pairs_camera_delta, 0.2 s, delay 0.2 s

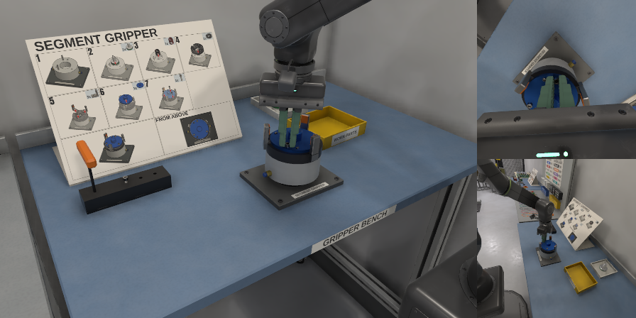R 93 -37 733, -1 86 51, -99 -9 13, 8. Base. Camera 459, 1 -86 -51

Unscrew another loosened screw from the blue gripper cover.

position x=+0 y=+0 z=-1 rotation rx=+0.5 ry=-37.8 rz=-22.5 grip=-7 | base forward=+0 left=+0 turn_left=+0.0
